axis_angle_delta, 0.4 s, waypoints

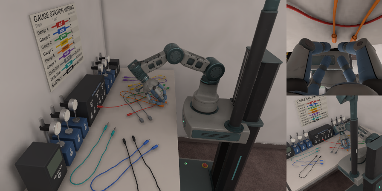R 302 -75 910, -65 15 -75, -68 -56 47, 28, tips 0 -24 158, 24 0 157, 0 23 157, -23 0 157. Base. Camera 287 956 1566, 11 -85 -52, -99 -13 0

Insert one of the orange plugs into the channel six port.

position: 0.2 -0.1 -2.9; rotation: -0.32 -0.28 0.90 1.0; gripper: 2.8; thumb: 0.0 0.0 0.0; index: 0.0 0.0 0.0; middle: 0.0 0.0 0.0; ring: 0.0 0.0 0.0
base: 0.0 0.0 0.0
